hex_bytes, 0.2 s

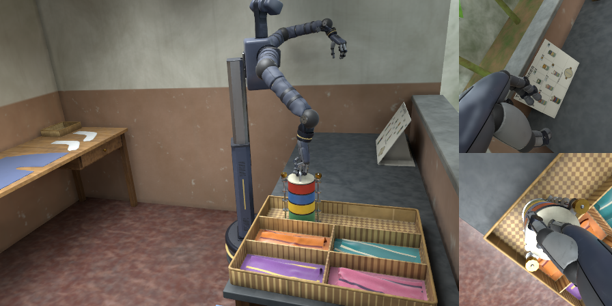R 192 589 1401, -77 61 20, 59 79 -15, 0, tips 64 95 80, 23 80 105, 5 84 111, -14 78 106, -23 37 54. L 660 284 2378, 0 100 0, -56 0 83, 46, tips 15 -16 124, 23 -77 126, 6 -77 125, -10 -40 66, -21 -39 59. Base. Camera 1630, -3 34 94, 100 8 0

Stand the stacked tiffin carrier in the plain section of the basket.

80982882371B8067F6FFF80080080080080080080080080080080080080080080080080080080080080085C800800800800800800800800800800800800800800800800800800
